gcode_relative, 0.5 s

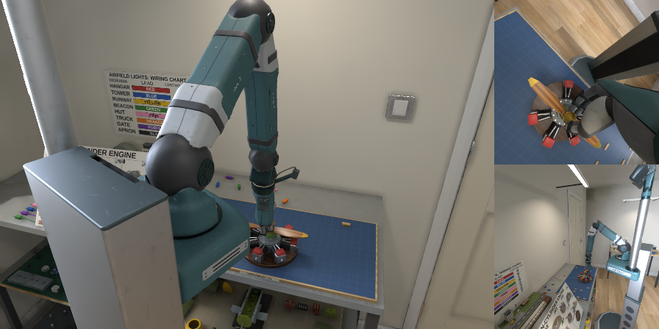R 436 90 125, 53 27 -80, -72 -36 -60, 19, tips 13 29 124, 24 61 126, 6 65 126. Base. Camera -278 -458 794, 66 59 -47, 66 -75 -1

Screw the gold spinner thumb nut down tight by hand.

G91 G1 X2.0 Y-1.0 Z2.0 A-0.1 B0.0 C25.5 S32.2
M100 (thumb) -1.4 -12.5 1.2
M100 (index) 1.1 11.8 0.4
M100 (middle) 0.5 13.8 1.3
